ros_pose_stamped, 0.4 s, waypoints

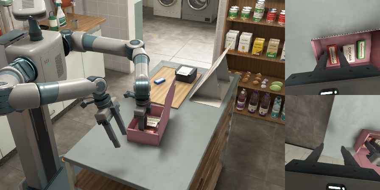R 629 -314 180, 35 1 -94, -2 100 0, 75. L 645 -68 38, 0 1 -100, -1 100 1, 39. Base. Camera 1033 -1204 992, -28 81 -52, 95 31 -1
right_pose: {position: {x: 0.6292, y: -0.3140, z: 0.1804}, orientation: {x: -0.012, y: 0.984, z: 0.001, w: 0.177}}
right_gripper: {position: 0.0750}
left_pose: {position: {x: 0.6449, y: -0.0679, z: 0.0381}, orientation: {x: -0.007, y: 1.000, z: 0.003, w: 0.001}}
left_gripper: {position: 0.0390}
base: {forward: 0.0000, left: 0.0000, turn_left: 0.000}

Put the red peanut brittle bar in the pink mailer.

right_pose: {position: {x: 0.6292, y: -0.3139, z: 0.1804}, orientation: {x: -0.012, y: 0.984, z: 0.000, w: 0.177}}
left_pose: {position: {x: 0.6450, y: -0.0669, z: 0.0382}, orientation: {x: -0.007, y: 1.000, z: 0.003, w: 0.001}}
left_gripper: {position: 0.0575}
base: {forward: -0.0001, left: 0.0000, turn_left: 0.000}
